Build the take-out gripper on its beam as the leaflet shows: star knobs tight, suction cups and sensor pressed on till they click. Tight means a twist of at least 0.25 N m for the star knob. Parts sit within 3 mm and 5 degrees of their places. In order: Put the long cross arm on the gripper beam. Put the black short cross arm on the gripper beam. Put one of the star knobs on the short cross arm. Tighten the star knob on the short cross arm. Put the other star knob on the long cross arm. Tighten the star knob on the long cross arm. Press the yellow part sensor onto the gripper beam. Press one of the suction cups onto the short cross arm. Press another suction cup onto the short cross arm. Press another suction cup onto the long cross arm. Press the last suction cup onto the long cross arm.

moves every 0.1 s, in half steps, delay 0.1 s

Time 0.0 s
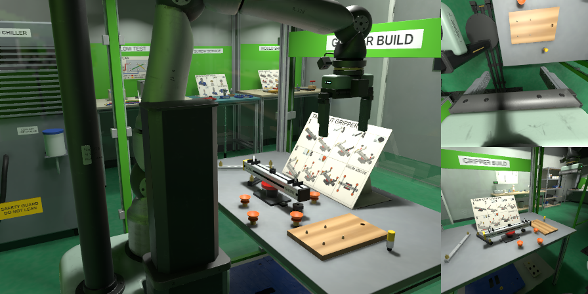C515 R571550444500600500589500545110e482478433

hold
B505500500
B517500499
B532500499
B544500499
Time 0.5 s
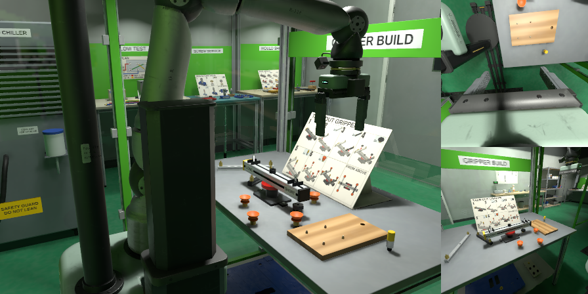C515 R568550450500600500589500545110e479478439

B552500498
B554500498
B551500499
B543500499
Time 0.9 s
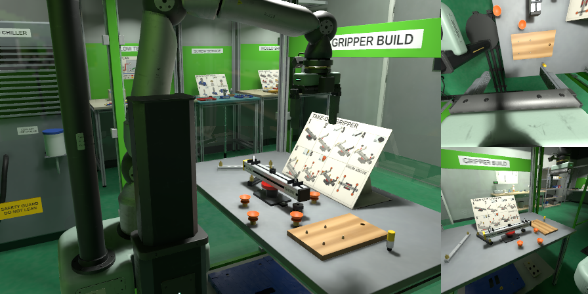C515 R558550469500600500590500544110e471478455

B530500499
B514500499
hold
hold
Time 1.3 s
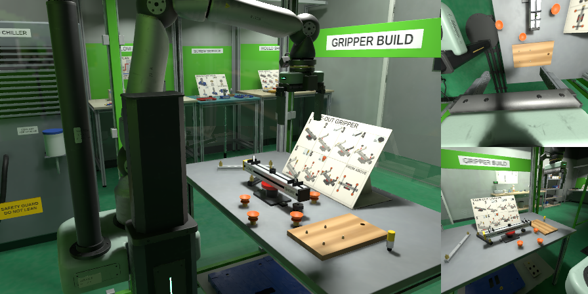C515 R553550479500600500590500544110e464478468

hold
hold
hold
R493512531500494500500
R486524565500486500500
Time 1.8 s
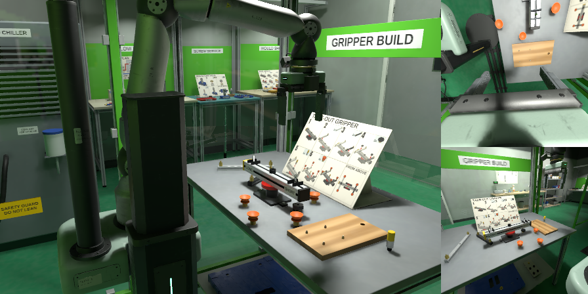C515 R554550478500600500590500544110e465478467

R481532588500482500500
R477538602500478500500
R474540611500476500500
R473542615500476500500
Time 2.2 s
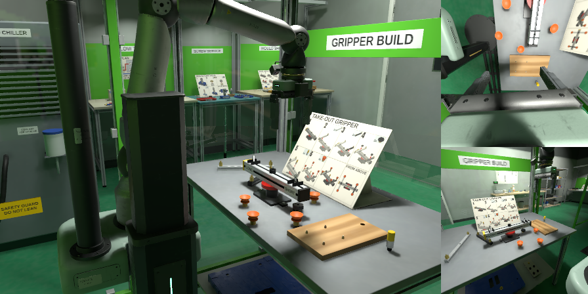C515 R550557496500600500583500556110e465478470

R474542613500476500500
R476542614502476501500
R475542616502476501500
R473542615500476500460e547518532
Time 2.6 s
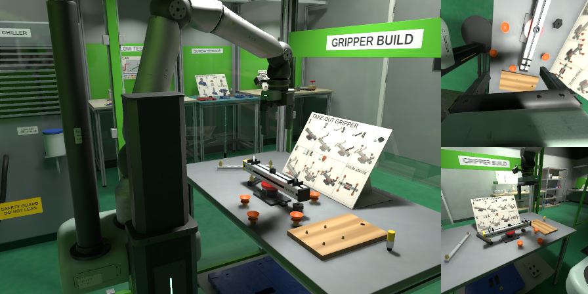C515 R544567522500600500571500570110e472480475

R474542613501474498460e550522535
R476542614502476499460
R475542616502476501470
R475542616500476500500
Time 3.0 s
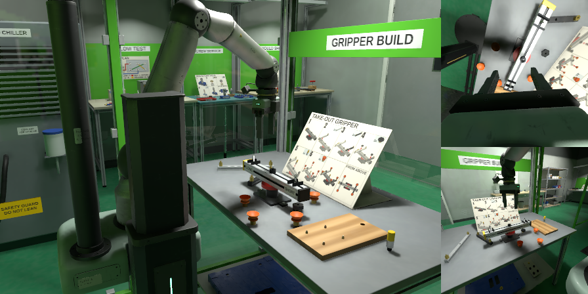C515 R538576548500600500556500583058e483485484

R476542614500476500500
R474542613502476499500
R474544613502476499500
R474544613502474501500
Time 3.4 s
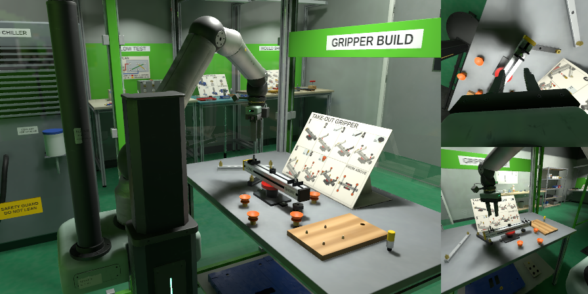C515 R532586573500600499540501592040e492494499

R476546614500476500500
R476548612501476498500
R476552612502476499500
R477556608502478501500
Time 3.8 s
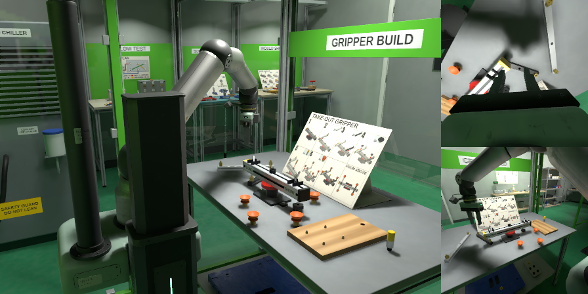C515 R526596599500600499521501598040e497509519

R478560606500478500500
R480562600501478498500
R483554580502482499500
R490542555502488499500
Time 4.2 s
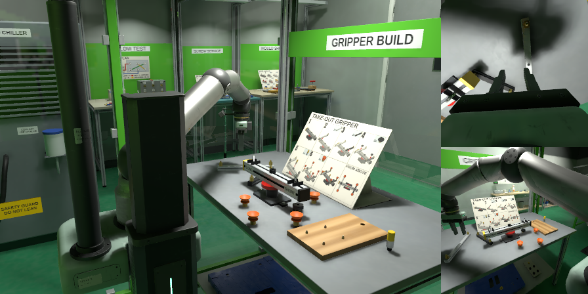C515 R521609623500600499504501600040e495532539

R496522528
R500508508500498500500
hold
hold
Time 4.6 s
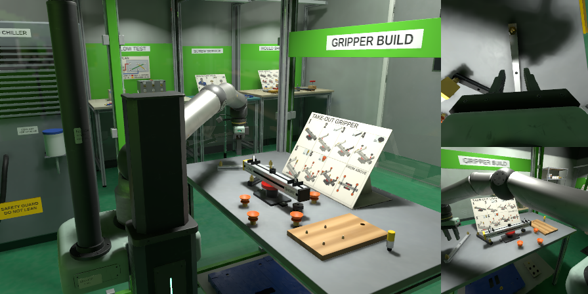C515 R519615630500600499498501600040e493543545

hold
hold
R502498501
hold
hold
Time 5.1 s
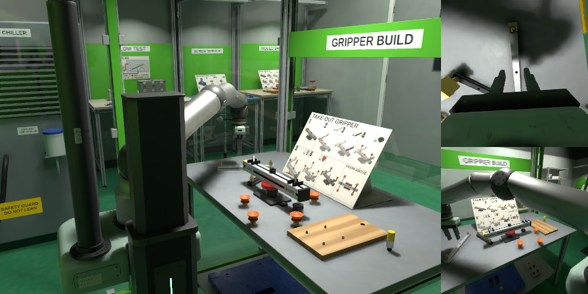C515 R520615630500600500498500600040e493543545

hold
R498522501
R495546503
R495556503
R495554503502500501500
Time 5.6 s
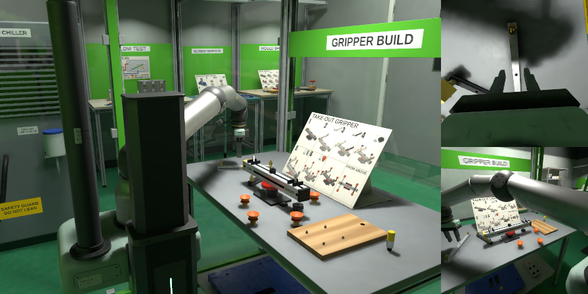C515 R519620631500600500498500600040e493545546

R496548501
R498542501
R499532502
R500526500
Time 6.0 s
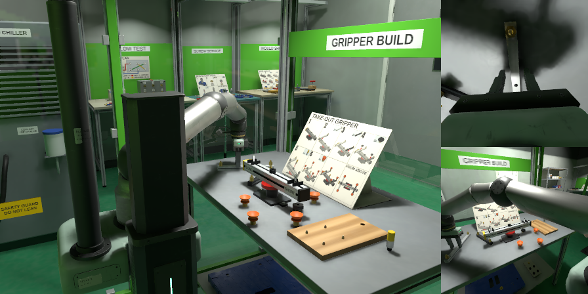C515 R518631631500600500498500600040e493549547

R500514500
R500504500
hold
R500500500500500500460
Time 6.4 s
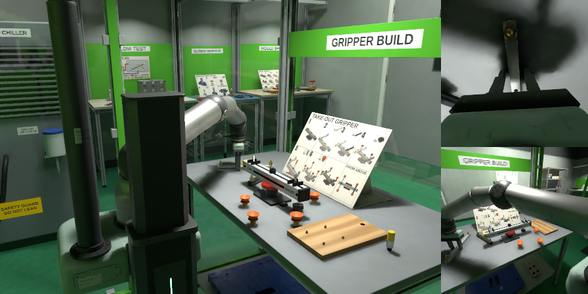C515 R518634631500600500498500600040e494551547

R500500500
hold
hold
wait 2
R500478492e510480488
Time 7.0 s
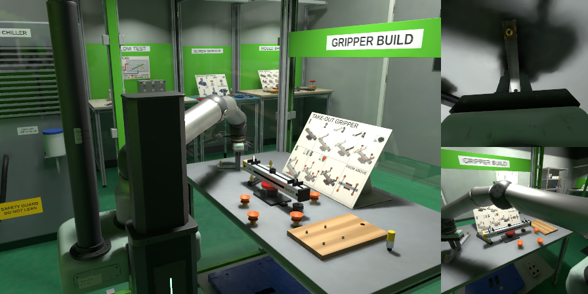C515 R518634631500600500498500600019e494551547

R502454478500496500500
R507438452500488500500
R508436429500484500500
R508430415500482500500
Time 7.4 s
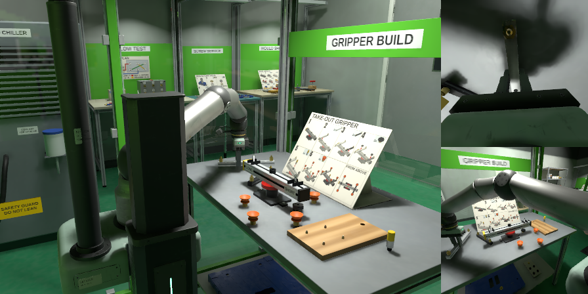C515 R519626626500600500494500600019e497540542

R509428411498480499500
R509430411498480499500
R509430411498480501500
R506430412499480502500
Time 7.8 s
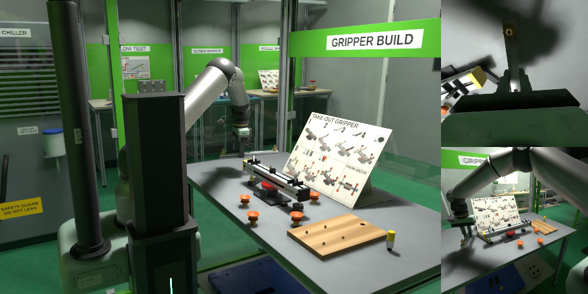C515 R521611606501600501479500598019e500518525

R509432411500480500500
R510442407498480499500
R508456407498480501500e492446421
R508482421499482502500e495464436
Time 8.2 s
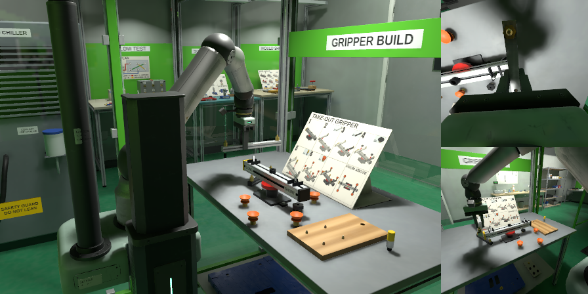C515 R523597586500600500464500593019e498502506

R506502441500488500500e495480459
R502508471498494499500
hold
R502500501
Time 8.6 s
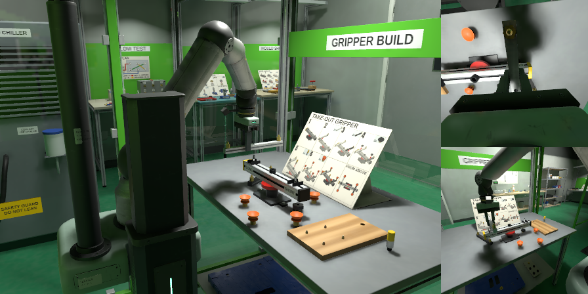C515 R524595573500600500455500589019e497496496

hold
hold
R500506500502500499500
R500514500
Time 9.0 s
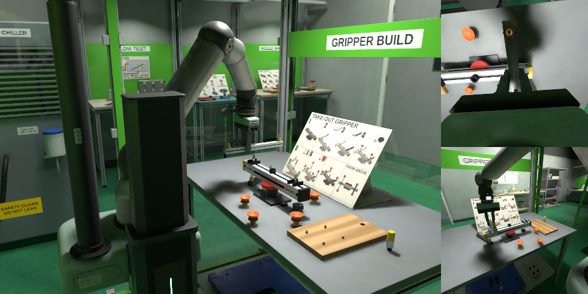C515 R524595573500600500455500589019e497496496

R501516502501500498500
R501520502
R500526500
R500530500
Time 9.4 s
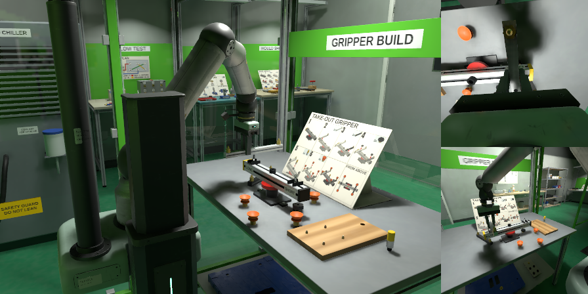C515 R524600573501600500455500589019e498497497

R500532500
R500534500
R500526500
R500518500
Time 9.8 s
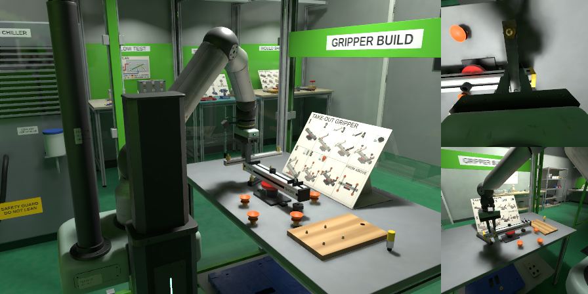C515 R524607573501600500455500589019e500500500

hold
R500502500
hold
hold
R500500500500500500521
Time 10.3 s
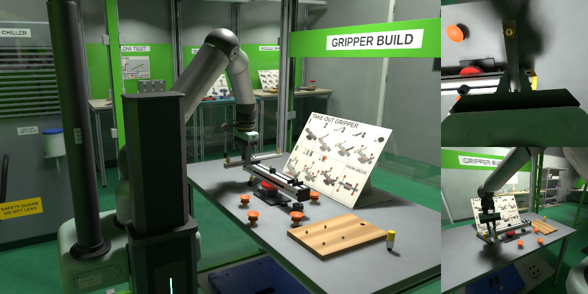C515 R524609573501600500455500589019e501501501

hold
hold
hold
hold
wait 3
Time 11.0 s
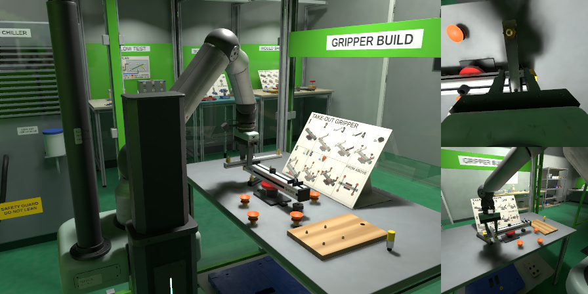C515 R524609573501600500455500589040e501501501

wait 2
R500474500
R503446503501508498500
R515444519501544498500
R531458538501582498500
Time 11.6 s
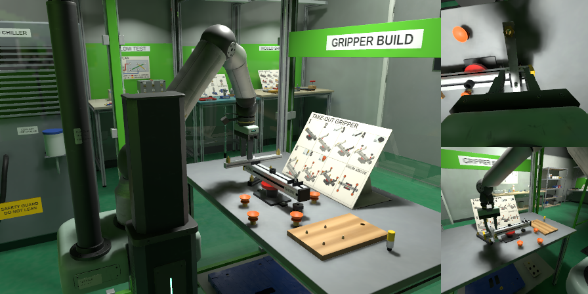C515 R525601574502600501462500592040e499499499

R538476548501600498500
R540488551501606498500
R541498551499608498500
R540504551499608498500e506542558
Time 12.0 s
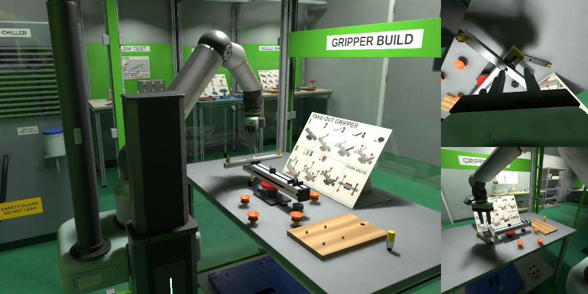C515 R533597585503600499538500593040e496502508

R540512549499606498500
R540522549499606498500
R538534550499608498500
R538546550498608499500
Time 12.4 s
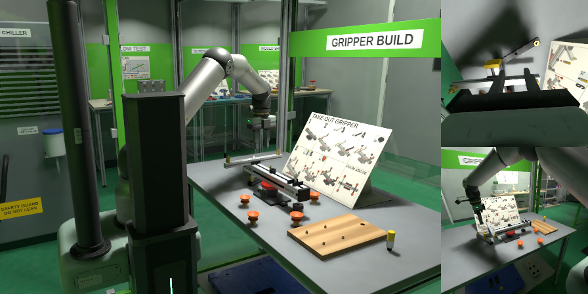C515 R542600596502600495594500534040e498513522

R540560549498606499500
R536568548498602499500
R530564540500584500500
R523554529500562500500
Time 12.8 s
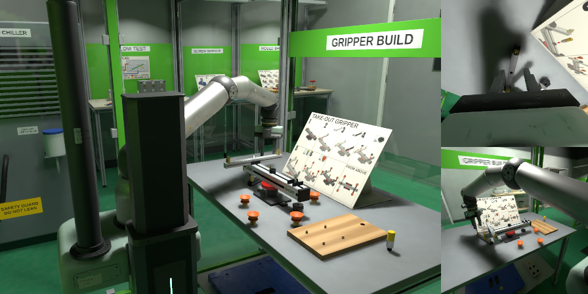C515 R550614607497600494590500457040e501534536

R512530516500534500500
hold
hold
hold
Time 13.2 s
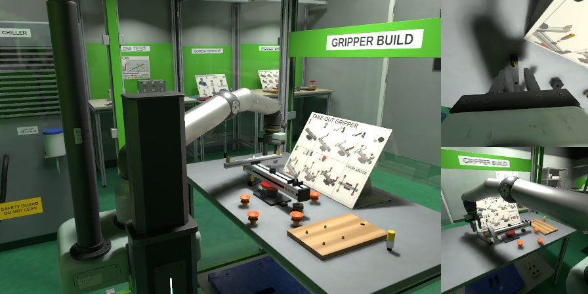C515 R552619609495600494579500438040e503547540

R500524500
R500548500
R499554498
R499546498
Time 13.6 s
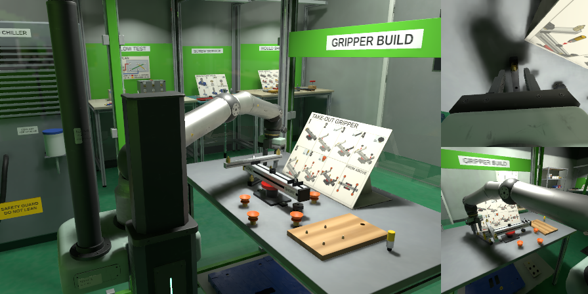C515 R552627609495600494579500439040e503550541

R498536499501502498500
R498530499
R498516499
hold
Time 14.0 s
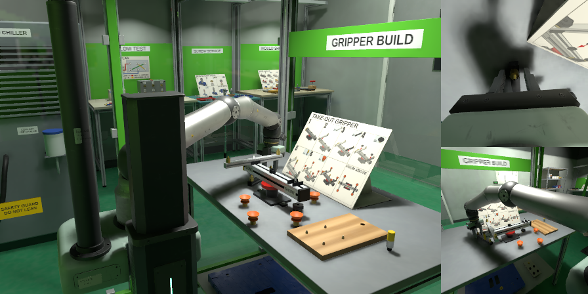C515 R552634609496600494578500438040e503552541

hold
R500498500500500500460
hold
hold
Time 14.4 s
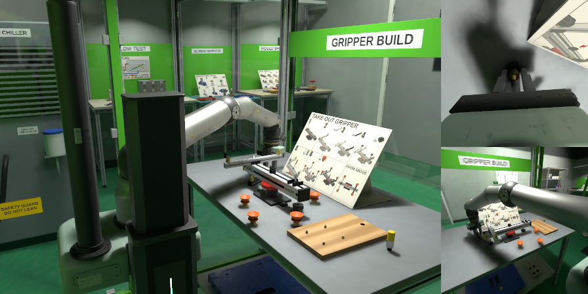C515 R552634609496600494578500438019e503552541

hold
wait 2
R491494508
R481490515
R476492518
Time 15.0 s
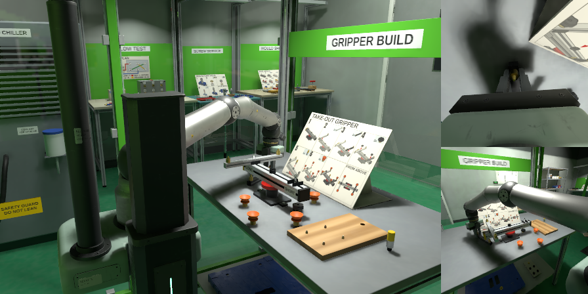C515 R551633610496600495578500438019e503552542

R476496518
R473498521
R471498521
R474500519
